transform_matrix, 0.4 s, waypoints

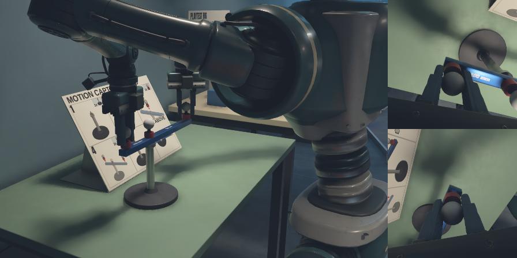R 484 -128 203, 0 0 -100, -70 -72 0, 27. L 432 168 202, 0 0 -100, 26 -97 0, 27. Base. Camera -262 786 507, 59 -75 -29, -79 -62 0
right matrix: 0.715 -0.699 -0.002 0.484 -0.699 -0.715 0.001 -0.128 -0.002 0.000 -1.000 0.203; gripper: 0.027
left matrix: 0.965 0.260 0.003 0.432 0.261 -0.965 -0.003 0.168 0.002 0.004 -1.000 0.202; gripper: 0.027
base: 0.000 0.000 0.000

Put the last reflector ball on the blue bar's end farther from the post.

right matrix: -0.192 -0.981 0.000 0.484 -0.981 0.192 0.002 -0.129 -0.002 0.000 -1.000 0.201; gripper: 0.018
left matrix: 0.739 -0.674 -0.001 0.432 -0.674 -0.739 -0.004 0.169 0.002 0.004 -1.000 0.200; gripper: 0.017
